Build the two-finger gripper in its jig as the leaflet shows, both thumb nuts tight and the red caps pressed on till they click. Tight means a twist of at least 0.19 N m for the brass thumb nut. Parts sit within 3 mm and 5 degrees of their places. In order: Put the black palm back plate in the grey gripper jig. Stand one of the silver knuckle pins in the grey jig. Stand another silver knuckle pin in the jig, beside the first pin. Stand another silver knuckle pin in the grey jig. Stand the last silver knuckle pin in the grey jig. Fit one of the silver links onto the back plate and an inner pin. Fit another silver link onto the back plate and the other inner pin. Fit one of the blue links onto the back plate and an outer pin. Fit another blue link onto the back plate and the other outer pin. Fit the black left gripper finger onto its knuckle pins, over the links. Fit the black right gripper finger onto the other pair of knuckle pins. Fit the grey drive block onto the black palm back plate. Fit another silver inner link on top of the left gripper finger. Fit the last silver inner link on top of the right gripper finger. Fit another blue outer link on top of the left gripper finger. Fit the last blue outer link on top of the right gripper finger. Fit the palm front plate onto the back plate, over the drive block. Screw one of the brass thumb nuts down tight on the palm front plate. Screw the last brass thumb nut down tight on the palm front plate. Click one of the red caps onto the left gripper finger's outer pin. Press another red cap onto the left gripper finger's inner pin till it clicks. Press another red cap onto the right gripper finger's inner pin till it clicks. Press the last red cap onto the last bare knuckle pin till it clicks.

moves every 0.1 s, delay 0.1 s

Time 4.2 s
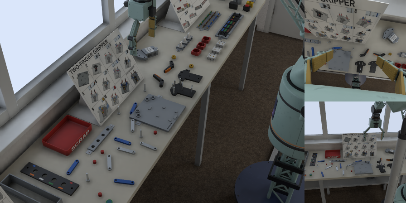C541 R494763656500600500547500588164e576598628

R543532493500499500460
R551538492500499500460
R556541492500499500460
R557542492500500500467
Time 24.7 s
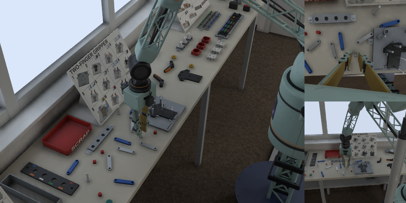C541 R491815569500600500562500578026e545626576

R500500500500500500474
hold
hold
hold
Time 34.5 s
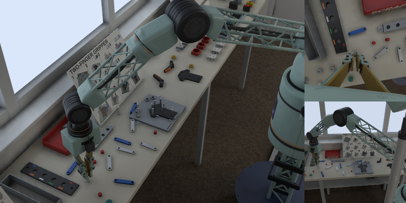C541 R438815508500600500575500566006e531665542

hold
R500495500
R500488501
R501478503
R503474507
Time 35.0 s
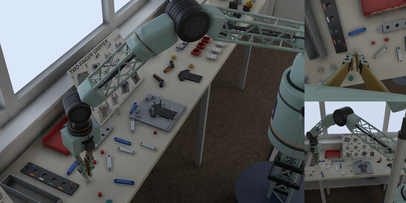C541 R438813508500600500575500566006e532664542

R508478518
R514487531
R521493545
R526495555
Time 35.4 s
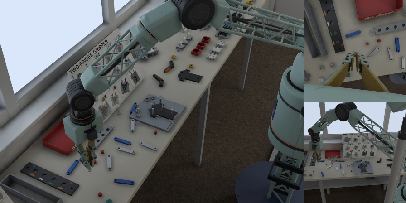C541 R441805515499600500575501567006e535653547

R529495561
R530495563
R530495563
R530495562
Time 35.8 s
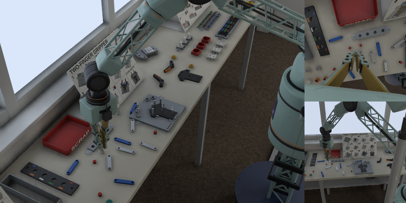C541 R453803539498600498575503566006e539638561

R530495562
R530495563
R530495563
R529495563
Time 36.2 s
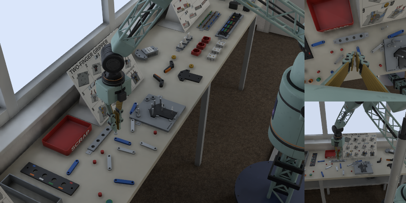C541 R466801564498600498575503567006e544627576

R529495562
R529496563
R529496563
R529496563
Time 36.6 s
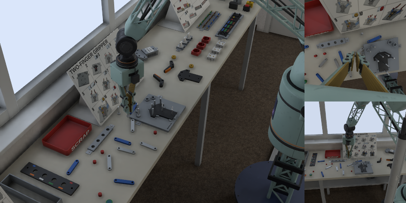C541 R478799589498600498575502567006e549619592

R530499563
R528504561502500498500
R526514555
R521523546
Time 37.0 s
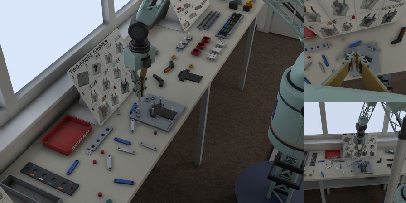C541 R491798615499600498575502566006e554614609

R515524533
R509519521
R504510509
hold
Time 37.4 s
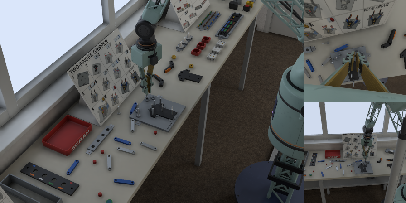C541 R498807630500600499575501566006e552618619

hold
R500500500
hold
hold
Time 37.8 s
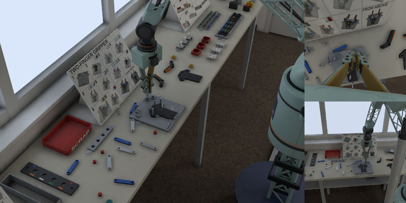C541 R498808630500600500575500567006e552619619

hold
R499502500
R500503500
R500505500
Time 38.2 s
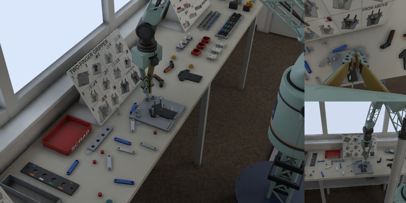C541 R498808630500600500575500567006e552619619

R500505500
R500506500
R500505500
R500504500
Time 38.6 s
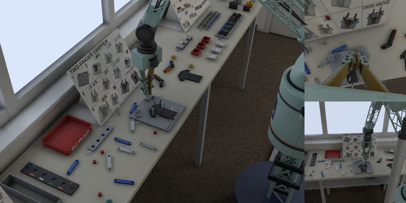C541 R498811630500600500575500567006e550620620

R501505500
hold
hold
R500501500
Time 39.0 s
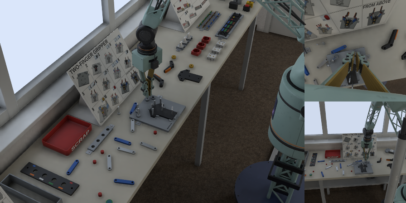C541 R498812630500600500575500567006e549621620

hold
hold
R500501500500500500512
hold
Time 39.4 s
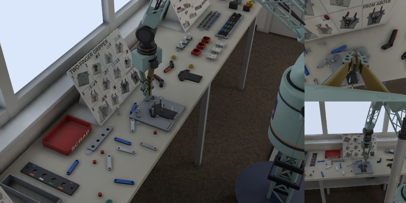C541 R498812630500600500575500567006e549622620

hold
hold
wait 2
R500497500
R500491500
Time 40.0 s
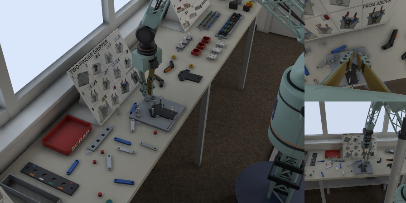C541 R498812630500600500575500567018e549622620

R500485500
R500481500
R496485497500499500500
R489493492500497500500
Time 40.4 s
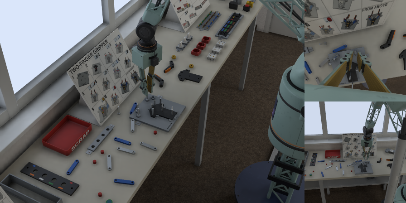C541 R498807630500600500575500567018e552618619

R477500484500493499508
R464503476500489499500
R453504469500487500500
R447505464500485501500
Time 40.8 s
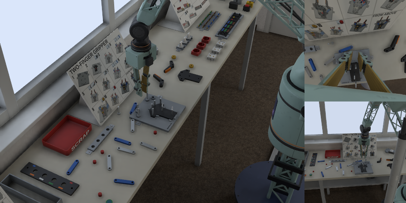C541 R490805625501600500568500573026e550620615

R450504465500485501500
R457504470499487501500
R469503479499491502500
R480502487499495503500
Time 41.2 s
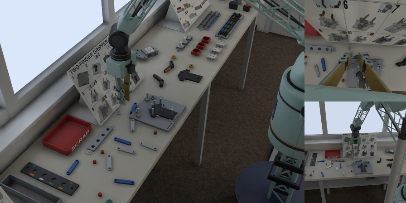C541 R470807611502600501552498585026e541630605

R491501494499498503500
R497501499499499502500
hold
R500499500
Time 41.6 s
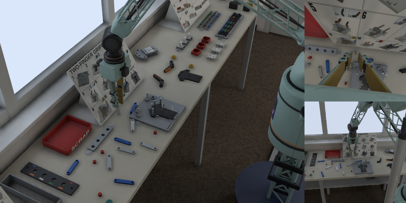C541 R464808608501600500548499588026e539633603

hold
hold
hold
hold
R500503501
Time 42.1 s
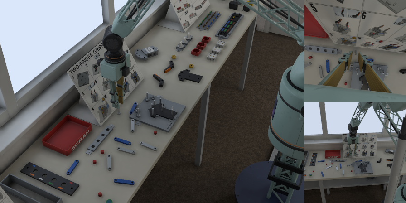C541 R464807608500600500548500588026e539632603

R500508502
R500515502
R500518501
R500515500
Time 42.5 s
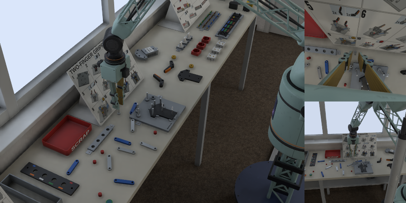C541 R464811608500600500548500588026e538634603

R500510500
hold
R500501500
hold
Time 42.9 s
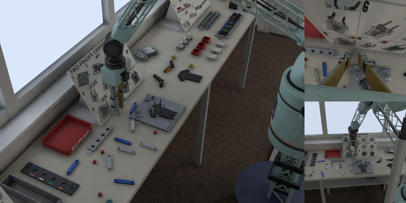C541 R464815608500600500548500588026e536637604

R501500500500500500474
hold
hold
hold
hold
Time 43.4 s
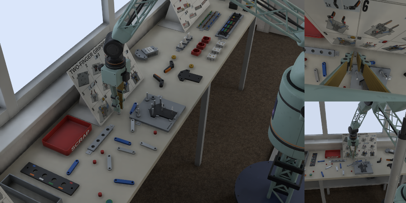C541 R464815608500600500548500588008e536637604

hold
hold
hold
R500494500
R500488500
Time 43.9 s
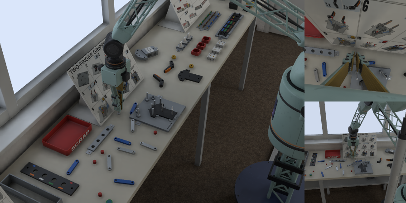C541 R464815608500600500548500588006e536637604

R502482501
R507481504500498500500
R518483512500495500500
R529485520500492499500
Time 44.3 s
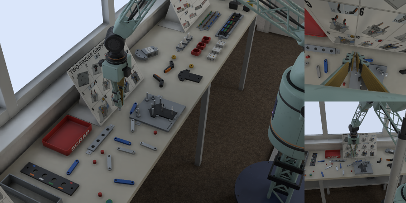C541 R466808609500600500546500589006e539632604

R543486528500490499500
R551483533500488499500
R556481536500487499500
R555483535500486497500
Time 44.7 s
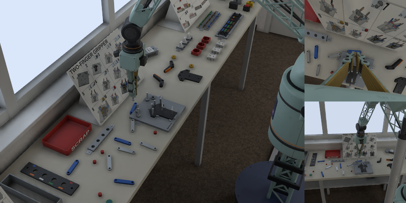C541 R484802621498600500532501595006e549620611

R549489530500488496500
R540496525501491497500
R525511517501494497500
R514524509501496497500
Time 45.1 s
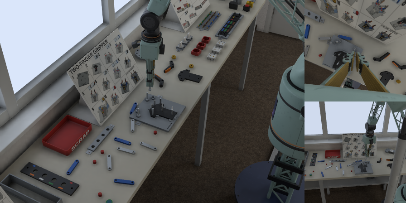C541 R503798633498600499517501599006e560610620

R505528503
R501522500
R500511500
hold
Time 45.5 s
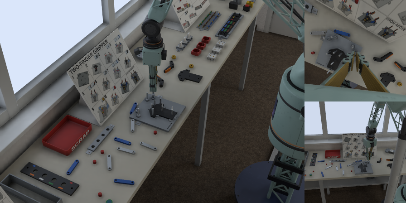C541 R506808634501600500514500599006e555616622

R500500500
hold
hold
hold
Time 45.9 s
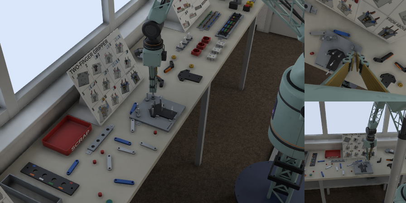C541 R505808634501600500514500599006e554617623

hold
hold
R500501500
R500503500500500501500
R500505500
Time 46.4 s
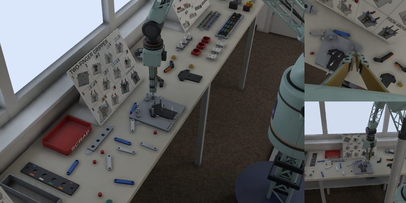C541 R505808634501600500514500599006e554617623

R501506500
R501506500
R500505500
R500505499
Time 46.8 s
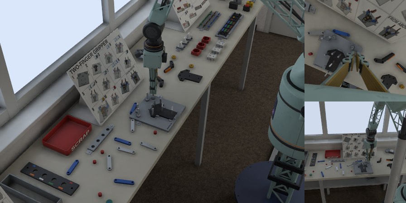C541 R506811634500600500514500599006e553618623

R500505499
hold
R500501500
hold
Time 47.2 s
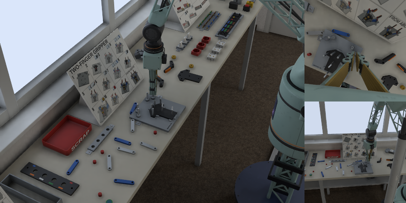C541 R505812634500600500514500599006e552619623

hold
R500501500500500500512
hold
hold
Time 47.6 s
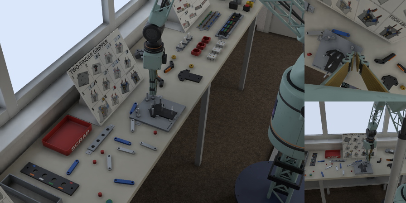C541 R505812634500600500514500599011e552620623

hold
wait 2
R500497500
R500492500
R501487500
